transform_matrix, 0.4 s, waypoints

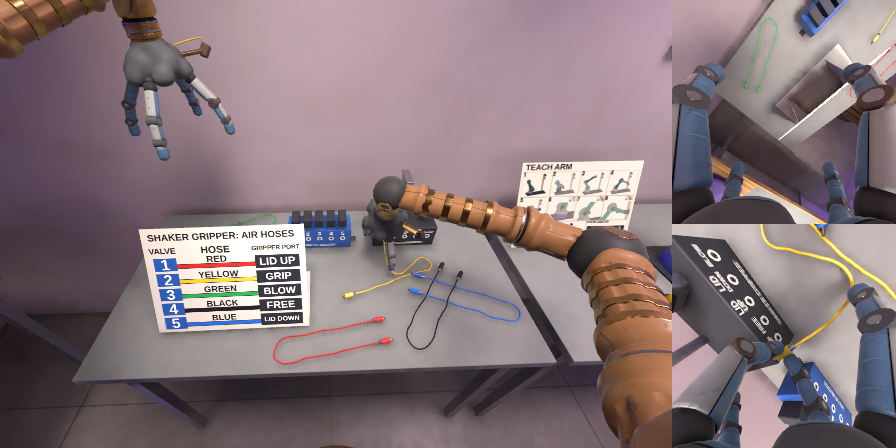R 764 -179 102, 40 -10 -91, -11 98 -15, 7, tips 0 -13 178, 115 0 177, -1 13 178, -121 0 175. L 765 336 476, 0 0 -100, 0 -100 0, 195, tips 0 110 179, 110 0 179, 0 -110 179, -110 0 179. Base. Camera 121 -2 777, 72 -3 -70, -4 -100 0
right matrix: -0.911 -0.109 0.399 0.764 -0.160 0.982 -0.097 -0.179 -0.381 -0.152 -0.912 0.102; gripper: 0.007; thumb: 0.000 -0.013 0.178; index: 0.115 0.000 0.177; middle: -0.001 0.013 0.178; ring: -0.121 0.000 0.175
left matrix: 1.000 0.000 -0.003 0.765 0.000 -1.000 0.000 0.336 -0.003 0.000 -1.000 0.476; gripper: 0.195; thumb: 0.000 0.110 0.179; index: 0.110 0.000 0.179; middle: 0.000 -0.110 0.179; ring: -0.110 0.000 0.179
base: 0.000 0.000 0.000

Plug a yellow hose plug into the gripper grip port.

right matrix: -0.918 -0.068 0.390 0.761 -0.148 0.972 -0.180 -0.185 -0.367 -0.223 -0.903 0.085; gripper: 0.000; thumb: 0.000 -0.007 0.175; middle: 0.000 0.003 0.173
left matrix: 1.000 0.000 -0.001 0.765 0.000 -1.000 0.001 0.336 -0.001 -0.001 -1.000 0.476
